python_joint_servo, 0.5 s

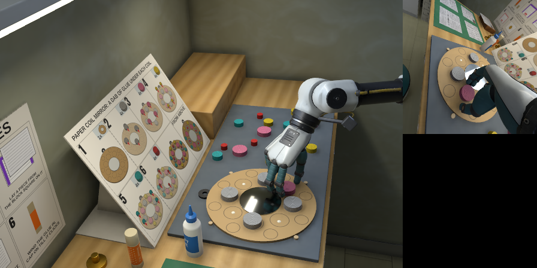R joints -12 42 111 62 -60 -35, 371 -322 32, 2 2 -100, 72 69 3, 49, tips 15 12 124, 23 74 125, 6 77 124, -10 41 61, -22 40 55. Torso joints 405. Base. Camera 465 486 684, 10 -84 -53, -99 -8 -7
arm.servo_j([-0.208, 0.738, 1.938, 1.082, -1.055, -0.609])
arm.gripper.move(0.049)
arm.move_thumb(0.015, 0.012, 0.124)
arm.move_index(0.023, 0.074, 0.125)
arm.move_middle(0.006, 0.077, 0.124)
arm.move_ring(-0.010, 0.041, 0.061)
arm.move_little(-0.022, 0.040, 0.055)
torso.move(0.405)
base.move(0.000, 0.000, 0.000)

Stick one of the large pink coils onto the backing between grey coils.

arm.servo_j([-0.210, 0.786, 1.965, 1.103, -1.051, -0.562])
arm.gripper.move(0.037)
arm.move_thumb(0.015, 0.025, 0.123)
arm.move_index(0.023, 0.073, 0.125)
arm.move_middle(0.006, 0.076, 0.124)
arm.move_ring(-0.010, 0.041, 0.063)
arm.move_little(-0.021, 0.040, 0.057)
